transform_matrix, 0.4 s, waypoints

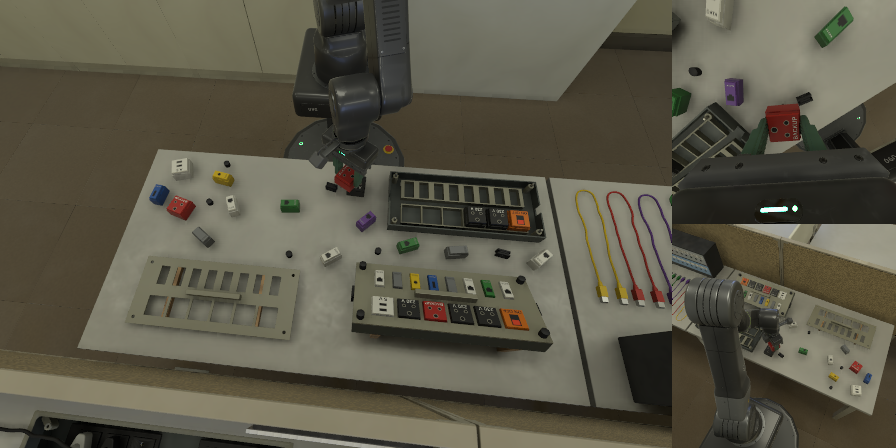R 434 52 807, 0 -1 -100, -54 -84 1, 44. Base. Camera 843 76 1430, -41 -6 -91, -10 99 -2
matrix: 0.840 -0.543 0.002 0.434 -0.543 -0.840 -0.012 0.052 0.008 0.009 -1.000 0.807; gripper: 0.044
base: 0.000 0.000 0.000

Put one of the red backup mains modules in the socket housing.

matrix: 0.503 -0.865 0.001 0.458 -0.865 -0.503 -0.003 0.173 0.004 0.001 -1.000 0.806; gripper: 0.032
